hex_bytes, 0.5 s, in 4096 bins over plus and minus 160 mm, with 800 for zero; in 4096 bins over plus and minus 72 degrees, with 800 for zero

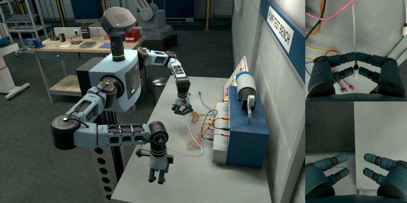R -16 733 662, 0 100 0, 27 0 96, 29, tips 19 -22 109, 19 23 109, -19 23 109, -19 -23 109. L 134 816 1228, 0 100 -1, -98 0 -19, 0, tips 19 5 107, 19 -5 107, -19 -11 107, -19 12 108. Base. Camera 917, -3 50 87, 100 6 0

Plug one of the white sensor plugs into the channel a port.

800800800800800800BCC80080080080080080080080080080080080072B72F70D7FA7FC979FFF800800800800800800800800800800800800800800800
